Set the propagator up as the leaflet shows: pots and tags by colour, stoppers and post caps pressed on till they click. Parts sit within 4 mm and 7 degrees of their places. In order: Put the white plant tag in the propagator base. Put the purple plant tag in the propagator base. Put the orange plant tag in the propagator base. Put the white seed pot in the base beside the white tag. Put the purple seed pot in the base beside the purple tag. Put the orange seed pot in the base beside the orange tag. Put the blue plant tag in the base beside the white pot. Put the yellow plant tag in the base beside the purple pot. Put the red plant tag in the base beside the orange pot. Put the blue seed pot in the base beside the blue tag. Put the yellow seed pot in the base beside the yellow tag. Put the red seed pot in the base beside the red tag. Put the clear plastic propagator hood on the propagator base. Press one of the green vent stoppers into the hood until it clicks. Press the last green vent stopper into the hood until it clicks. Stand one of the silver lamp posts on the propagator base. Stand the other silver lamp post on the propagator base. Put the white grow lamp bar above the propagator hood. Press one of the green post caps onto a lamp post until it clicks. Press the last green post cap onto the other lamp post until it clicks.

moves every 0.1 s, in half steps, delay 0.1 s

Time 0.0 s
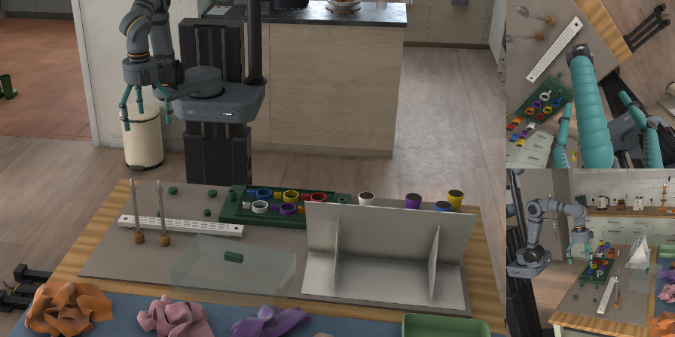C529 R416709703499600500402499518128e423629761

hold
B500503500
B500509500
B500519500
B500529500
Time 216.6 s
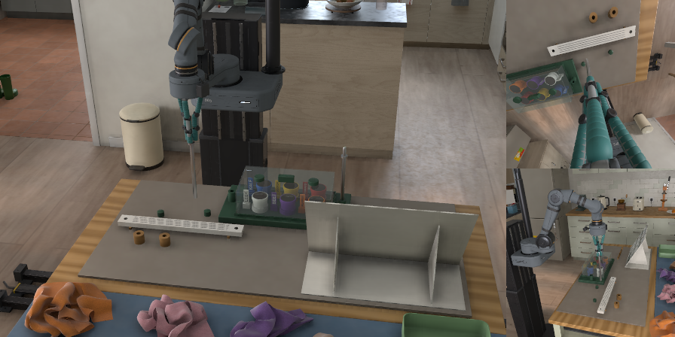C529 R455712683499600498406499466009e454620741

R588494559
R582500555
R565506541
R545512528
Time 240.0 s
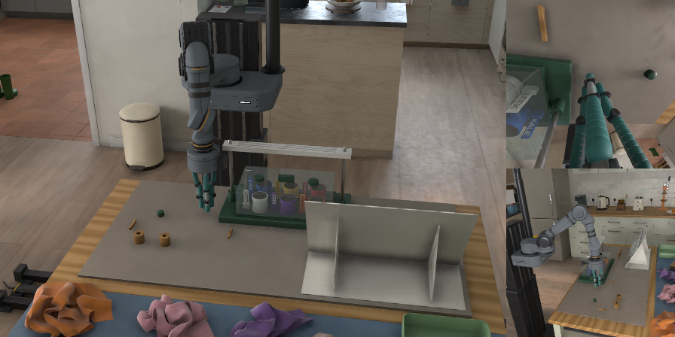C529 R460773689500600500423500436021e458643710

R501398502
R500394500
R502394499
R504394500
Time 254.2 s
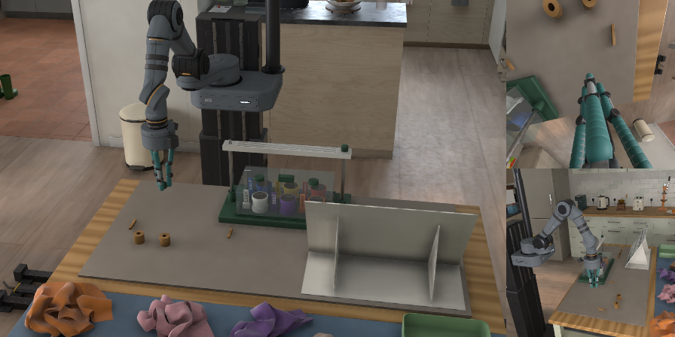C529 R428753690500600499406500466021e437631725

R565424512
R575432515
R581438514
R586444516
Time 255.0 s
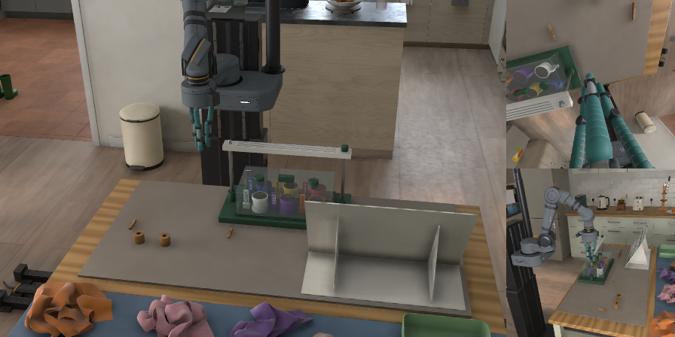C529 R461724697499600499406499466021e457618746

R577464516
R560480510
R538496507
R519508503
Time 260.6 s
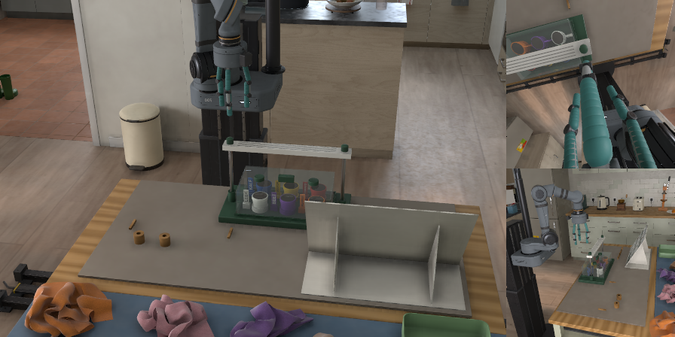C529 R482702715500600500406500466075e460615768

hold
hold
hold
hold
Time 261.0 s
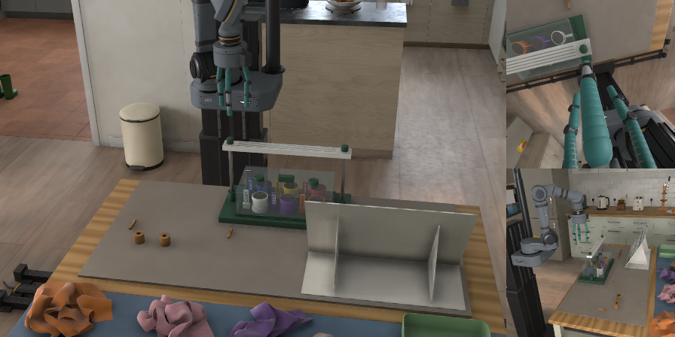C529 R482702715500600500406500466075e460615768

done
